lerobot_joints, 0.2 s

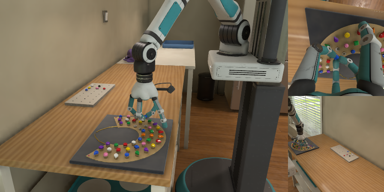R joints -50 41 98 0 41 6, 420 430 50, 0 0 -100, 73 69 0, 11, tips 0 -13 132, 89 -29 145, 8 11 133, -8 11 132, -89 -29 145. Torso joints 672. Base. Camera 260 1251 444, 18 -92 -34, -98 -19 -1
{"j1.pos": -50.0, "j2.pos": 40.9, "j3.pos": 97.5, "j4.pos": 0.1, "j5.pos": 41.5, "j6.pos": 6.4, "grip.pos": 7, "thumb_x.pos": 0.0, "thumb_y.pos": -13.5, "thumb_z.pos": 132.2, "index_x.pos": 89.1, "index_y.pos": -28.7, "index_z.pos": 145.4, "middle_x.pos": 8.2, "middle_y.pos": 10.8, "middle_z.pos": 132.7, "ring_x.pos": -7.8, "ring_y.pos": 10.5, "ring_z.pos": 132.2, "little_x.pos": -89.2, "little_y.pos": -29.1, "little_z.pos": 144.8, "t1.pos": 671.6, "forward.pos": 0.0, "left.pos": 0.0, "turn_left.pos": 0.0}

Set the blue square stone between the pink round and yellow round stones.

{"j1.pos": -50.5, "j2.pos": 41.3, "j3.pos": 97.4, "j4.pos": 0.3, "j5.pos": 41.0, "j6.pos": 6.1, "grip.pos": 0, "thumb_x.pos": 0.0, "thumb_y.pos": -5.7, "thumb_z.pos": 126.3, "index_x.pos": 89.1, "index_y.pos": -28.6, "index_z.pos": 145.5, "middle_x.pos": 3.2, "middle_y.pos": 3.6, "middle_z.pos": 126.7, "ring_x.pos": -3.0, "ring_y.pos": 4.8, "ring_z.pos": 127.3, "little_x.pos": -89.1, "little_y.pos": -29.1, "little_z.pos": 144.8, "t1.pos": 671.6, "forward.pos": 0.0, "left.pos": -0.1, "turn_left.pos": 0.0}
